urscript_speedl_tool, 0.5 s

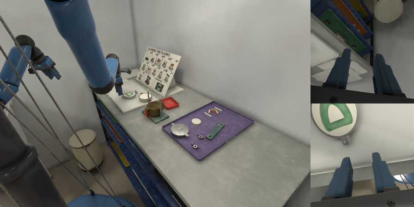R -267 492 974, -1 99 12, 49 11 -87, 34. L -598 331 892, 7 91 41, -98 -1 18, 38. Base. Camera 580, -3 52 85, 100 6 0

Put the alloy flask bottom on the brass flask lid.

speedl(in_tool([0.033, -0.062, 0.043, -0.19, -0.10, -0.28]), a=5) # right
rq_move(164) # right
speedl(in_tool([0.000, 0.000, 0.000, 0.00, 0.00, 0.00]), a=5) # left
rq_move(153) # left
set_base([0.000, 0.000, 0.000])
